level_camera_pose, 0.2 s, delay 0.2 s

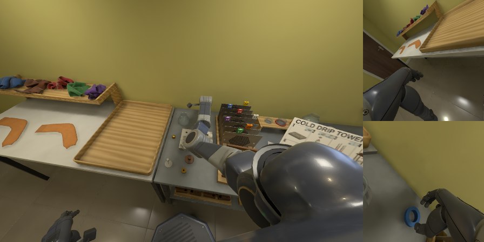R 172 622 698, 20 98 7, 5 -8 100, 49, tips 15 15 124, 24 79 126, 6 79 125, -10 41 66, -22 39 60. L -382 606 28, -9 99 10, 67 13 -73, 96, tips 15 12 123, 21 -106 124, 4 -106 125, -13 -107 122, -28 -104 102. Base. Head -26 46. Camera 685, 0 72 70, 100 0 0
R543656425520598507505492600049t500500500i500500500m500500500r500500500l500500500 L404652257491599510567513427096t500500500i500500500m500500500r500500500l500500500 B500500500 E500500

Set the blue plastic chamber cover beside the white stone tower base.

R543664425520598506505493600074t500487500i500512500m500512500l501500500
